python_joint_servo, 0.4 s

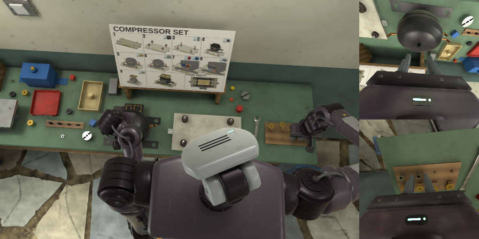R joints 63 72 -104 95 -51 -11 110, 368 -399 46, 0 0 -100, -1 100 0, 24. L joints -22 -9 10 138 43 -92 -56, 359 309 211, 41 0 -91, 0 100 0, 44. Torso joints 903. Base. Camera -20 76 1339, 32 2 -95, 6 -100 0
right.servo_j([1.099, 1.256, -1.808, 1.662, -0.889, -0.198, 1.918])
right.gripper.move(0.024)
left.servo_j([-0.387, -0.152, 0.175, 2.415, 0.755, -1.606, -0.983])
left.gripper.move(0.044)
torso.move(0.903)
base.move(0.000, 0.000, 0.000)

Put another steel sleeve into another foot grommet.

right.servo_j([1.073, 1.229, -1.813, 1.627, -0.858, -0.197, 1.910])
left.servo_j([-0.388, -0.151, 0.175, 2.415, 0.755, -1.606, -0.982])
